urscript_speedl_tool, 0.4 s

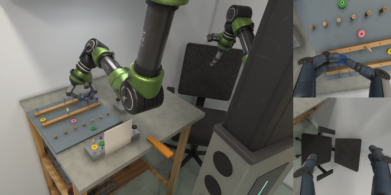R 360 368 1024, -16 65 74, -7 -76 65, 126, tips 0 -75 146, 12 74 147, -12 74 147. L -234 555 779, 0 100 0, -90 0 -43, 10, tips 0 14 128, 12 -12 131, -12 -12 131. Base. Camera 629, 5 55 83, 100 -9 0

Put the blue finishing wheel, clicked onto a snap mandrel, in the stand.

speedl(in_tool([0.000, 0.000, 0.000, 0.00, 0.00, 0.00]), a=5) # right
rq_move(0) # right
set_thumb([0.000, 0.000, 0.000]) # right
set_index([0.000, 0.000, 0.000]) # right
set_middle([0.000, 0.000, 0.000]) # right
speedl(in_tool([-0.161, 0.007, -0.025, 0.00, -0.01, 0.56]), a=5) # left
rq_move(255) # left
set_thumb([0.000, 0.000, 0.000]) # left
set_index([0.000, 0.000, 0.000]) # left
set_middle([0.000, 0.000, 0.000]) # left
set_base([0.000, 0.000, 0.000])
